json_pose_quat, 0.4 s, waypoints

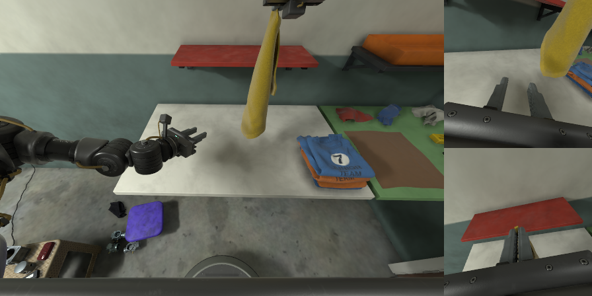R 629 -134 1336, 93 4 -36, 4 -100 0, 4. L 551 85 994, 78 -55 -31, -57 -82 0, 36. Base. Head 0 49. Camera 129 0 1392, 66 0 -75, 0 -100 0
{"right": {"position": [0.629, -0.134, 1.336], "rotation": [0.010, -0.826, -0.016, -0.563], "gripper": 0.004}, "left": {"position": [0.551, 0.085, 0.994], "rotation": [0.176, 0.773, -0.244, 0.558], "gripper": 0.036}, "base": [0.000, 0.000, 0.000], "head": [-0.002, 0.849]}

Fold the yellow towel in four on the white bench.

{"right": {"position": [0.628, -0.134, 1.336], "rotation": [0.010, -0.826, -0.015, -0.563], "gripper": 0.001}}
